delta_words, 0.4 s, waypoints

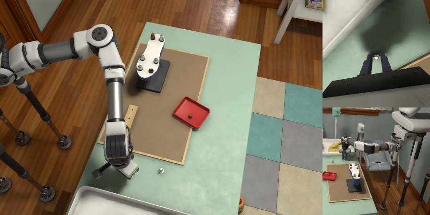R -127 1032 350, 0 100 0, -77 0 64, 24. Camera 1051, 0 86 51, 100 0 0

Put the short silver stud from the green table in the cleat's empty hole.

R right 0 close 24
